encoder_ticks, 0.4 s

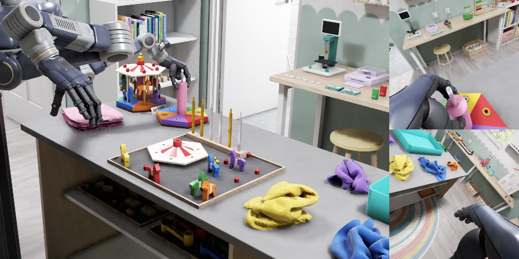R joints 4 106 62 108 -76 -112 -87, 296 -472 385, 1 0 -100, 94 -34 1, 96, tips 15 -12 123, 21 106 124, 4 106 125, -13 107 122, -28 104 102. L joints 78 54 -48 67 52 -66 15, 486 593 153, 26 -29 -92, -76 -66 0, 34, tips 15 -21 125, 24 -70 126, 6 -71 125, -10 -43 56, -22 -41 51. Torso joints 577. Base. Camera 599 -1691 816, -2 94 -35, 100 3 2
2094,3253,2756,3281,1179,774,1063,96,15,-12,123,21,106,124,4,106,125,-13,107,122,-28,104,102,2937,2668,1502,2807,2645,1294,2214,34,15,-21,125,24,-70,126,6,-71,125,-10,-43,56,-22,-41,51,577,0,0,2048

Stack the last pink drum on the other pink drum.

2094,3253,2756,3280,1179,774,1064,96,15,-12,123,21,106,124,4,106,125,-13,107,122,-28,104,102,2936,2668,1502,2807,2645,1294,2214,43,15,-18,125,24,-74,126,6,-74,125,-10,-43,56,-22,-42,51,577,0,0,2048
